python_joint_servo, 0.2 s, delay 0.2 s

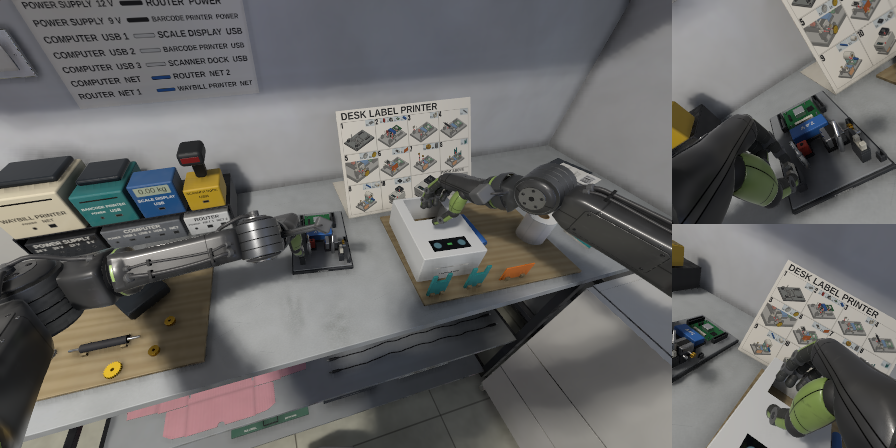R joints 67 60 -67 99 75 -41 22, 575 -217 971, 16 31 -94, 91 32 26, 30, tips 15 24 124, 21 69 126, 4 69 125, -12 70 122, -28 72 109. L joints 68 36 -82 108 28 -73 89, 542 85 888, 16 -19 -97, -98 -14 -13, 5, tips 16 -33 124, 16 -61 125, 7 -45 63, -10 -42 56, -22 -42 51. Torso joints 407. Base. Head 0 44. Camera 106 -1 1381, 72 0 -69, 0 -100 0
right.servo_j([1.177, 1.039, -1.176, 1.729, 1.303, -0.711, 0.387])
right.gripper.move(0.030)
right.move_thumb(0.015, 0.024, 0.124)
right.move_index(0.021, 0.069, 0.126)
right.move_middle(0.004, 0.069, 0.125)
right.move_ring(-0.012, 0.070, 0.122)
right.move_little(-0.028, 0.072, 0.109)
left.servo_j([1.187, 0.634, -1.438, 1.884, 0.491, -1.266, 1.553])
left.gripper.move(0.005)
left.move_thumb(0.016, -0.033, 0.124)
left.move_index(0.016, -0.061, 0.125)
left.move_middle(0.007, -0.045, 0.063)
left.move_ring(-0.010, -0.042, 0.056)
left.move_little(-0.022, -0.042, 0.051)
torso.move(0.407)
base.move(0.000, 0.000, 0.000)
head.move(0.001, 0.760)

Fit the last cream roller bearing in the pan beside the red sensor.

right.move_thumb(0.015, 0.024, 0.125)
left.servo_j([1.178, 0.624, -1.442, 1.883, 0.474, -1.300, 1.576])
left.gripper.move(0.000)
left.move_thumb(0.017, -0.045, 0.120)
left.move_index(0.017, -0.050, 0.121)
left.move_ring(-0.011, -0.042, 0.057)
head.move(0.003, 0.759)
